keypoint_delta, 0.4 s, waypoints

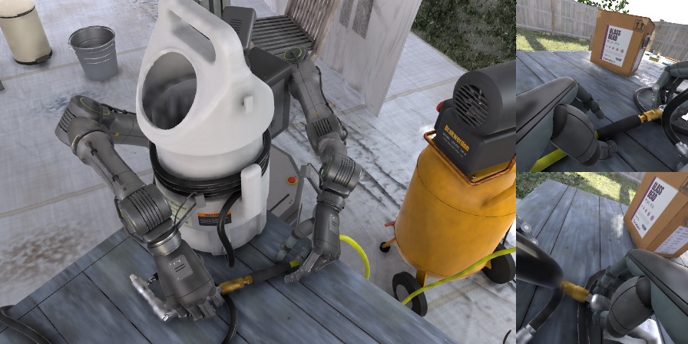R -100 851 459, 18 97 17, 47 7 -88, 23, tips 11 30 147, 27 71 149, 4 71 148, -14 70 144, -31 69 130. L 62 863 536, -69 67 -28, -28 10 95, 27, tips 18 -25 148, 18 -87 149, 7 -51 86, -11 -48 74, -26 -47 68. Camera 1667, 0 72 69, 100 0 0

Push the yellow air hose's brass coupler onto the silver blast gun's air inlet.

R500499500507500488493498514t507543483i497478490m501489495r500496499l500499500 L505493503498500505501499496t500500500i500501500m500499502r500500503l501500503
